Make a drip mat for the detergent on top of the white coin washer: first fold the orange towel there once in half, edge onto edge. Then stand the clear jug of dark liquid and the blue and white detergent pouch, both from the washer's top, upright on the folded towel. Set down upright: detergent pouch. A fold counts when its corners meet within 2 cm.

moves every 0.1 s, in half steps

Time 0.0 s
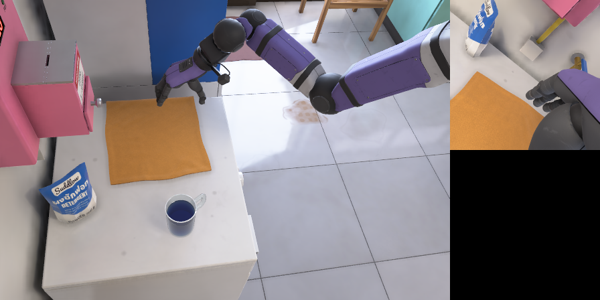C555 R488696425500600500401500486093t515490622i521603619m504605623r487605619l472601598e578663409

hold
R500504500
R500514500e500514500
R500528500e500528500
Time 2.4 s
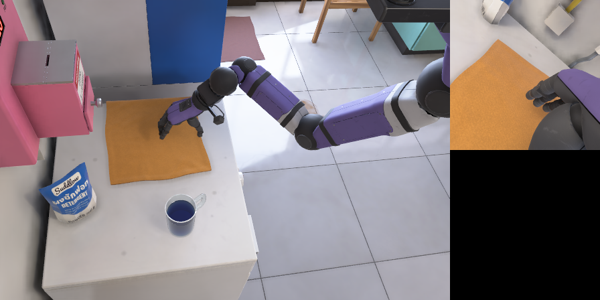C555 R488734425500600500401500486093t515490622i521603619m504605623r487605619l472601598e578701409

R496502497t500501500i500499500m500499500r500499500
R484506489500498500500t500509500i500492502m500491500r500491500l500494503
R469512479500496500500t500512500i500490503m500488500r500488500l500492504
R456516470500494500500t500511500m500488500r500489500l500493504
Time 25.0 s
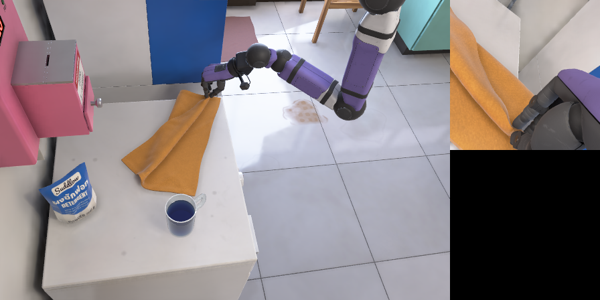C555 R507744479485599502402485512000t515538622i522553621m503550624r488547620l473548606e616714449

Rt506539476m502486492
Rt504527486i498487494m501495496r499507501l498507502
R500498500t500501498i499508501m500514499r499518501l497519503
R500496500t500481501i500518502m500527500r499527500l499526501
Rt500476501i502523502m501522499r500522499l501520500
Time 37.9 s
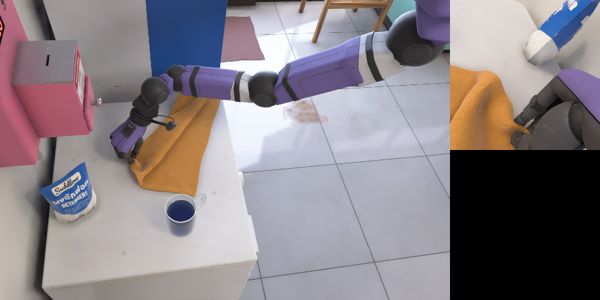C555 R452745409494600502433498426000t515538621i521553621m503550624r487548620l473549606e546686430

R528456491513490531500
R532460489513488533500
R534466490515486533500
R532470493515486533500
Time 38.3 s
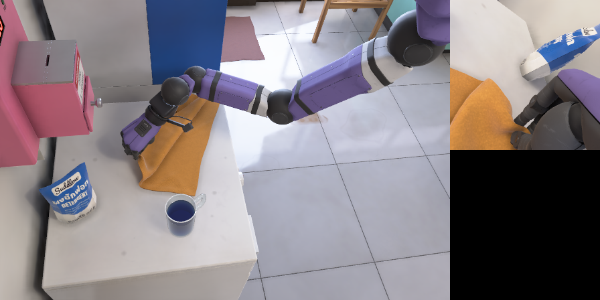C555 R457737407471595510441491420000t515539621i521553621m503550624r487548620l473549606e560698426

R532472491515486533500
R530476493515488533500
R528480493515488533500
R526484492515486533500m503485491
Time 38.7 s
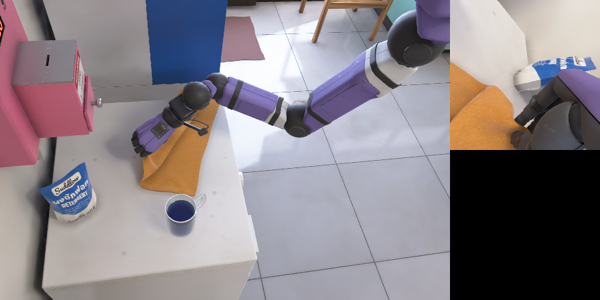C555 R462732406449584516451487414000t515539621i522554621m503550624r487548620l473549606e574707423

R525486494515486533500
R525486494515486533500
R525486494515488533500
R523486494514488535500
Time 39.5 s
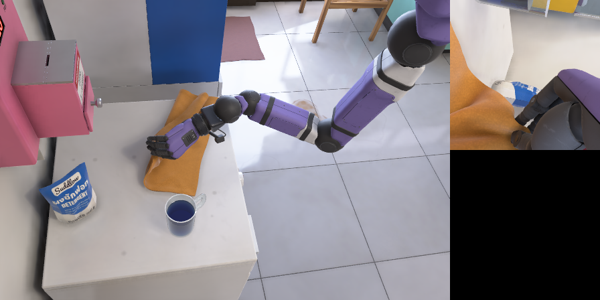C555 R471725404414548516475488404000t515539621i522554621m503550624r487548620l473549606e597714417

R523488496515488533500
R523488494515488533500
R523490494515486533500
R521490497513486533500
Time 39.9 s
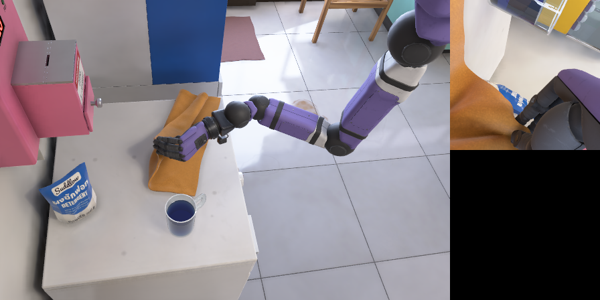C555 R476721402404524512486494401000t515539621i522554621m503550624r487548620l473549606e604715415

R519490497513488533500
R515490496512490526500
R513494496509492520500
hold
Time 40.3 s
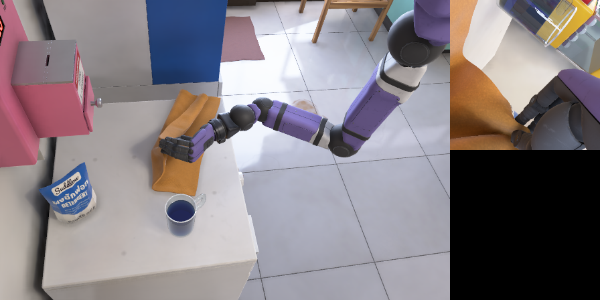C555 R479719402400505505494500400000t516540621i522555621m503550624r487548620l473549606e606715415

hold
hold
hold
hold
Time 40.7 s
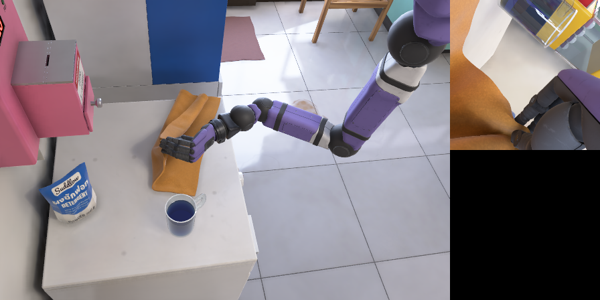C555 R479719402400504505495500400000t516540621i522555621m503550624r487548620l473549606e607715415

hold
hold
hold
hold
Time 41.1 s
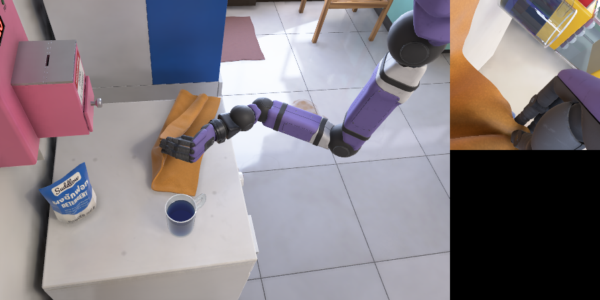C555 R479719402400504505495500400000t516540621i522555621m503550624r487548620l473549606e607715415

R509514493510496502500
R518530487518492503500
R527544482526488502500
R530550481530486503500
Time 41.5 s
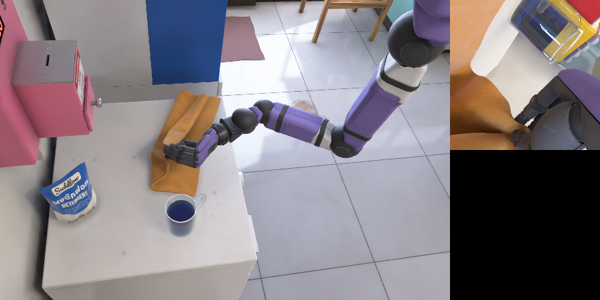C555 R483724399400502501500511401000t516540621i522555621m503550624r487548620l473549606e608715414

R529550483530488501500
R529548485527490498500
R529544485527490496500
R527542486525490496500
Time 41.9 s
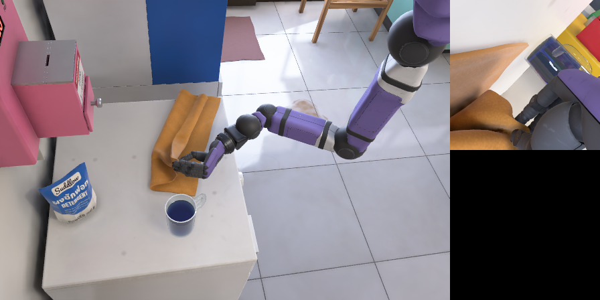C555 R489734396400502493507531405000t516540621i522555621m503550624r487548620l473549606e611715413

R522536490523492498500
R515530492517494497500
R509516495511496498500
hold
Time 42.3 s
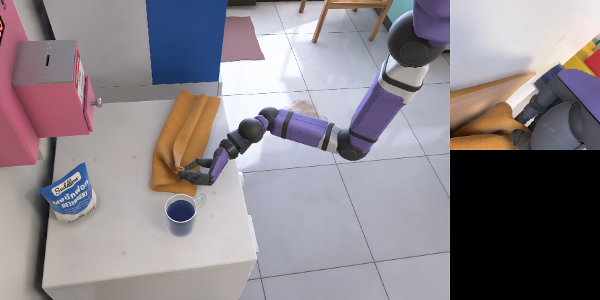C555 R492740394401505489512542410000t516540621i522555621m503550624r487548620l473549606e612715412

hold
hold
R500500500
hold
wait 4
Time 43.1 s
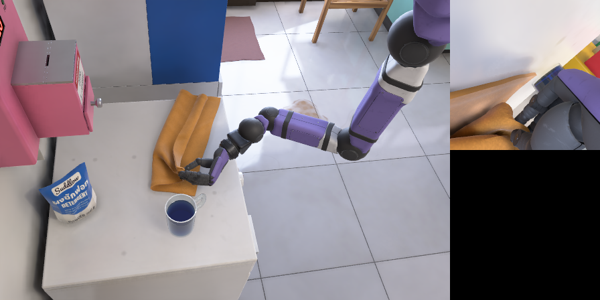C555 R492740394401505489512542410000t516540621i522555621m503550624r487548620l473549606e612715412

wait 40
R491484503498502502500
R480466509495504503500
R467448515493508507500
R460440518491510507500
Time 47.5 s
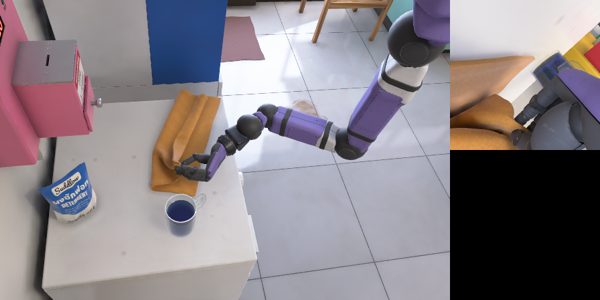C555 R489734396400503492509540409000t516540621i522555621m503550624r487548620l473549606e611715413

R452440518487510506500
R441446523485512508500
R433462523483512505500
R434478517483512503500
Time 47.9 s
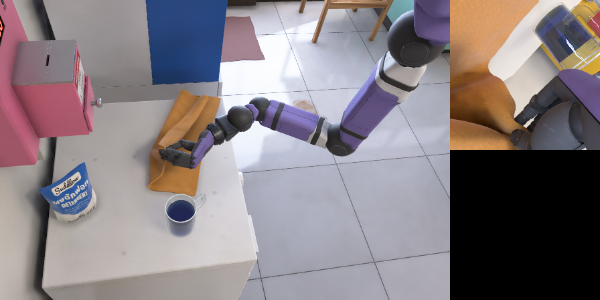C555 R477723400400498500500530405000t516540621i522555621m503550624r487548620l473549606e603715416

R435498513486510502500
R444514509488508498500
R454522506492506497500
R467520503494504497500
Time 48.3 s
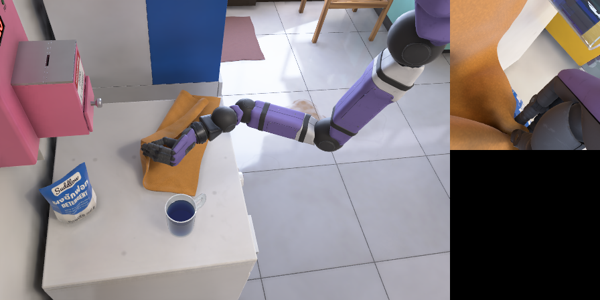C555 R466724402400499505495522403000t516540621i522555621m503550624r487548620l473549606e595713418

R484512501
hold
hold
hold
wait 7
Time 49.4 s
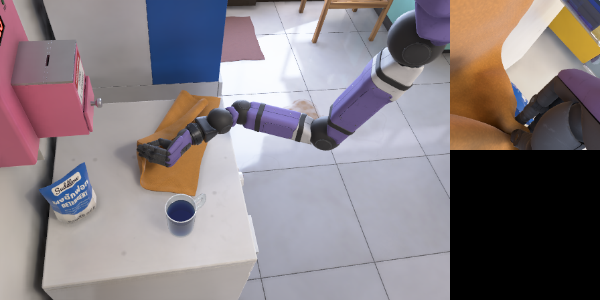C555 R463726402400500506494521402000t516540621i522555621m503550624r487548620l473549606e593713418

R507504505502510500500
R518508511502520498500
R532514514504528499500
R540514517506532501500
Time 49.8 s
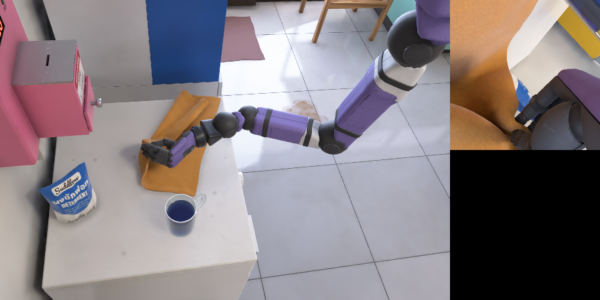C555 R466727405402500518483522404000t516540621i522555621m503550624r487548620l473549606e600714416

R549514510510532502500
R557514501512526500500
R552512495512518500500
R540508493510510502500
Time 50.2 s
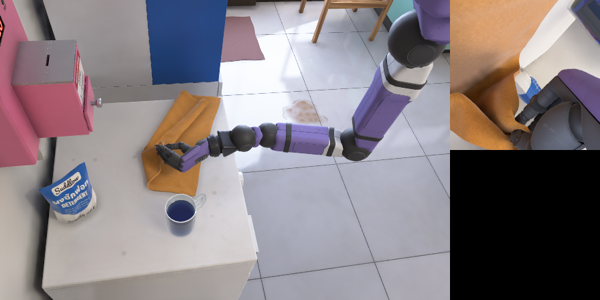C555 R477730406406498535466529411000t516540621i522555621m503549624r487548620l473549606e616715412

R521504493
hold
hold
hold
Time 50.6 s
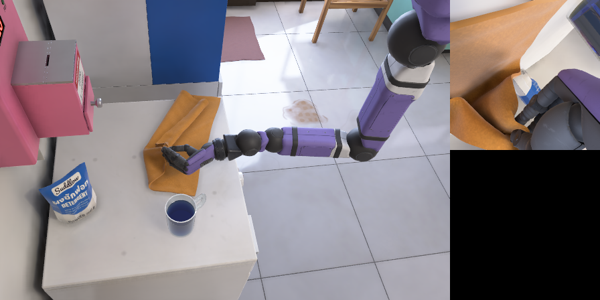C555 R479730405407497537464531412000t516540621i522555621m503549624r487548620l473549606e619715412

hold
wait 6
R515508492504500501500
R531516483510498500500
R544524477511494496500
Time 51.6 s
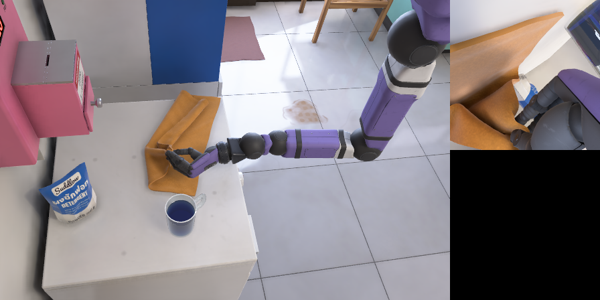C555 R484732403407495535465535413000t516540621i522555621m503549624r487548620l473549606e622715412

R544524477509494493500
R542526479508494491500
R540526478504492490500
R531522483500494490500
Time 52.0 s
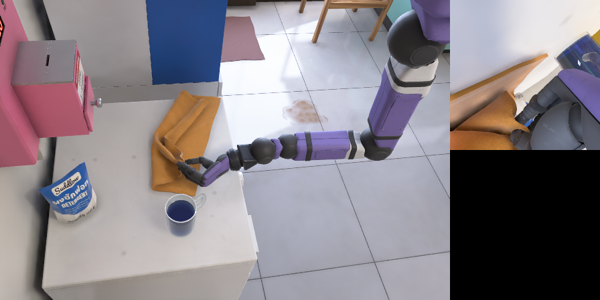C555 R492738399405500530472540413000t516540621i522555621m503549624r487548620l473549606e629714413

R523518486500494490500
R514510490
hold
hold
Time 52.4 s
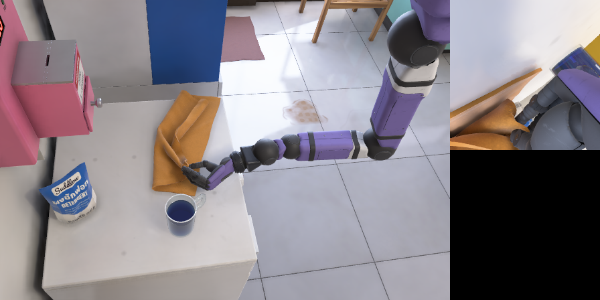C555 R494740397404503529475541412000t516540621i522555621m503549624r487548620l473549606e631713413

hold
hold
hold
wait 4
R489480502495500503500
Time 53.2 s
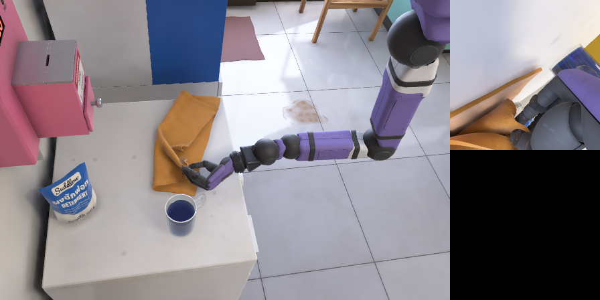C555 R494740397404503529475541412000t516540621i522555621m503549624r487548620l473549606e631713413

R475460502492502509500
R461438504492504513500
R453428504491504515500
R442430508489504514500
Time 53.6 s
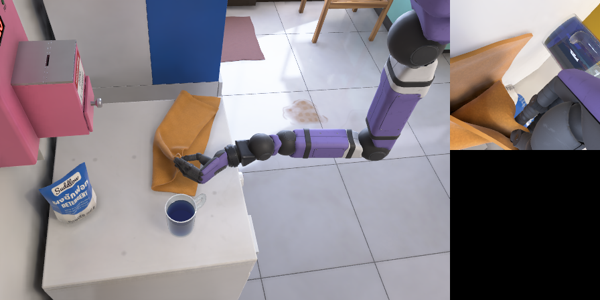C555 R488729398405498530471534411000t516540621i522555621m503549624r487548620l473549606e626714413

R429442510490504512500
R425470512492504509500
R429494512495504505500
R444516509
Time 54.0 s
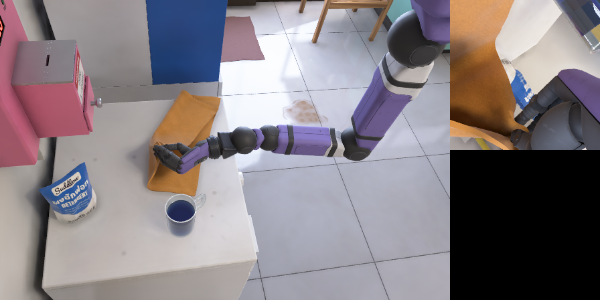C555 R473721400406493533466527410000t516540621i522555621m503550624r487548620l473549606e613715413

R461522505
R481516503
hold
hold
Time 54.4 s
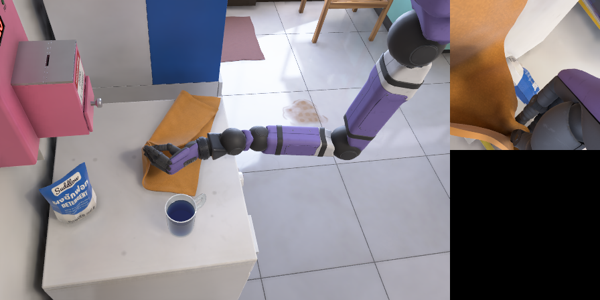C555 R468724401406493534466526410000t516540621i522555621m503550624r487548620l473549606e607715413

hold
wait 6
R515504492500494498500
R531508483503486496500
R546514479505480495500
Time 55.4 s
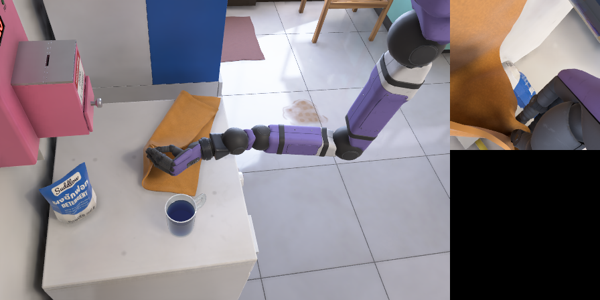C555 R471725399405494529470527409000t516540621i522555621m503550624r487548620l473549606e610715413

R548518480507476495500
R546528481507478493500
R541536485508480491500
R535538488508484491500
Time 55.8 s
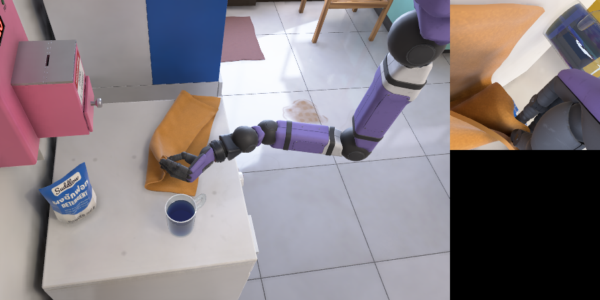C555 R480730395401498514486533407000t516540621i522555621m503550624r487548620l473549606e614715412

R528538491506488491500
R524534492503490492500
R517528495503494492500
R510516500
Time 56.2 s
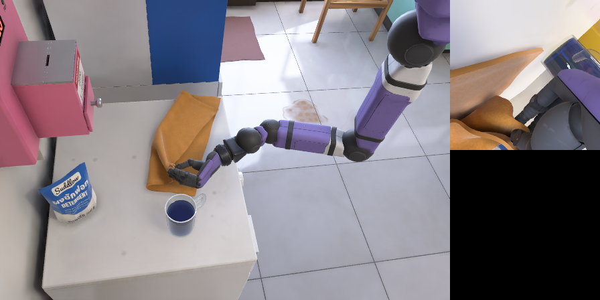C555 R485738393400503507494537407000t516540621i522556621m503550624r487548620l473549606e616715412

R504506499500498498500
hold
hold
hold
hold
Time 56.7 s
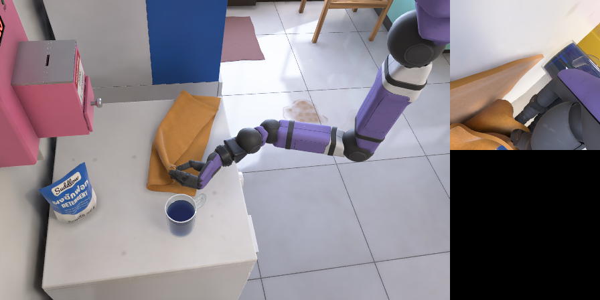C555 R486738393400504506495537407000t516540621i522555621m503550624r487548620l473549606e616715412

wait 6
R506506499505500497500
R512510498509500495500
R517512497509500495500
R514510498509500495500
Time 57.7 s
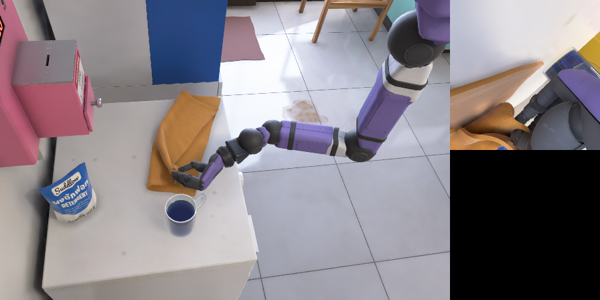C555 R488740393400506507496542409000t516540621i522556621m503550624r487548620l473549606e618715411

R508506499
hold
hold
hold
Rt504534479i497476489m502488493r500502500l499501500
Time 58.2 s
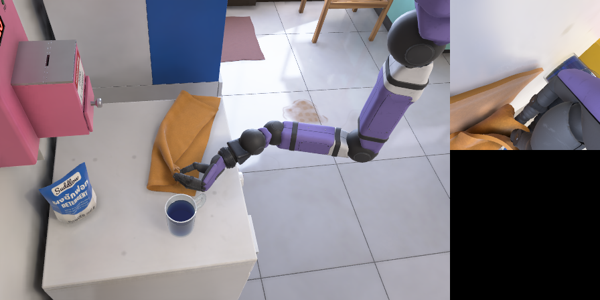C555 R489741392400507507497544410000t516540621i522556621m503550624r487548620l473549606e619715411

Rt501516491i499491496m501501497r499509501l498507502
Rt499491500i499511501m500518500r500519501l498520502
Rt498479501i499518501m500524499r499526501l501521501
Rt498477501i499519501m501522499r501517499l501517500
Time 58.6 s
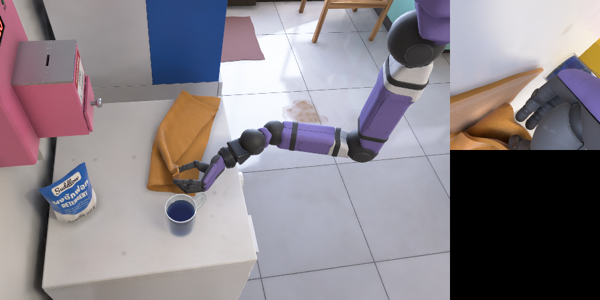C555 R489741392400507507497544410027t515528621i521569623m504570623r487570621l472569608e619715411

Rt499485501i499511501m501511499r501509498
Rt500496500i500503500m500502500l500506499
hold
Ri500499500r500501500
hold
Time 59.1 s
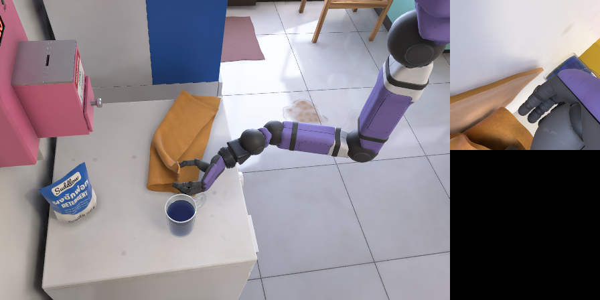C555 R489741392400507507497544410040t515520622i521575623m504575623r488575619l472577607e619715411

hold
R514488500
R528476501
R538464500
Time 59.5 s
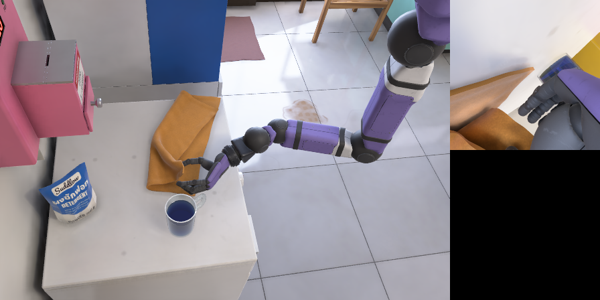C555 R493738393400507507497544410040t515520622i521575623m504575623r488576619l472577607e621715411

R538456502
R532446505
R527442507
R517450505
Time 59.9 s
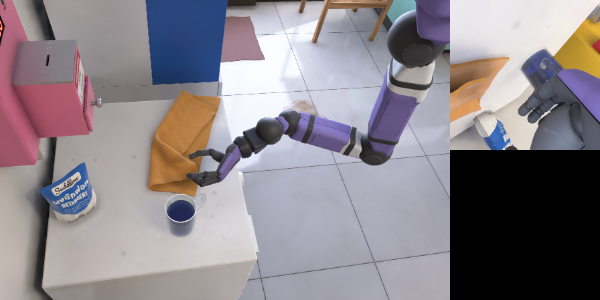C555 R499727394400507507497544410040t515520622i521575623m504575623r488576619l472577607e627714409

R511464504
R506480501
hold
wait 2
R500500502
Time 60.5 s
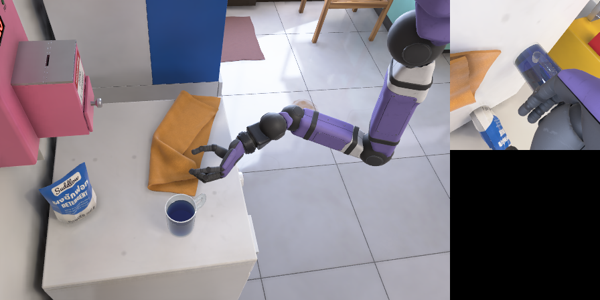C555 R500723394400507507497544410040t515520622i521575623m504575623r488576619l472577607e628714408

R500490502e498490500
R500474500e498474500
R500456500e498460500
R500448500e496456501
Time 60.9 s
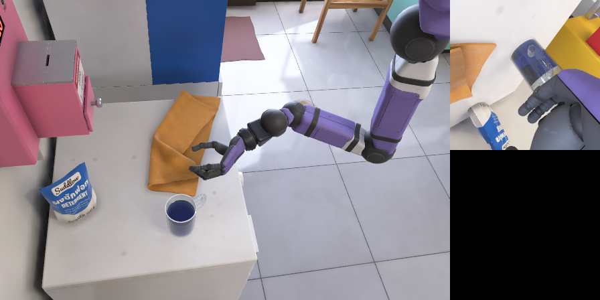C555 R500718394400507507497544410040t515520622i521575623m504575623r488576619l472577607e627709408

R500448500e496456501
R500452500e498458502
R500458498e498458500
R500466500e500458500
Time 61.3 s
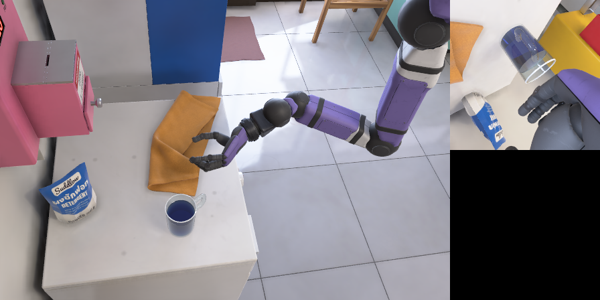C555 R500708394400507507497544410040t515520622i521575623m504575623r488576619l472577607e627701408

R500480500e502466500
Re500482500
hold
hold
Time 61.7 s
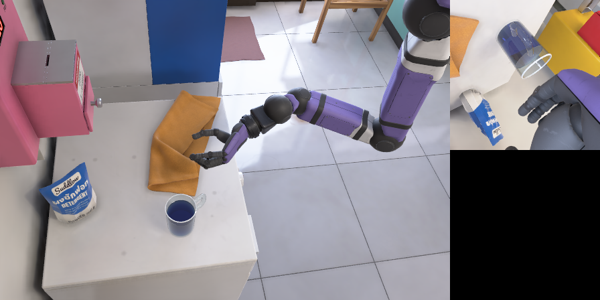C555 R500706394400507507497544410040t515520622i521575623m504575623r488576619l472577607e627696408

hold
R500504500493506495500t500501500i500499500m500499500r500499500l500499500
R500510502488514490500t500504500i500497500
R500514502482520485500t500500501i500499500
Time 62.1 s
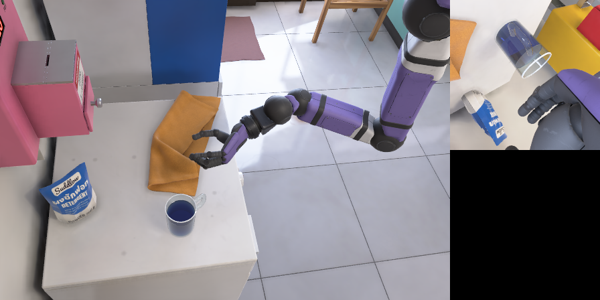C555 R500707394401511511494540409038t515521622i521574623m504574623r488575619l472576607e628696408

R498516502479522482500t500500501
R497516504477524482500t500499500
R497516504475526482500
R499516504475526480500
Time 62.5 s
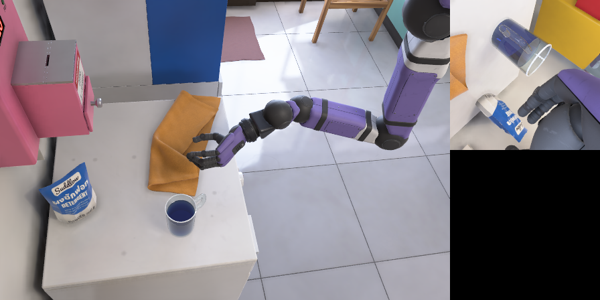C555 R500711395407526524483526405038t515521622i521574623m504574623r488575619l472576607e630696410

R497516506477526482500
R495516505477526482500
R497518504477524482500
R495516505477524482500
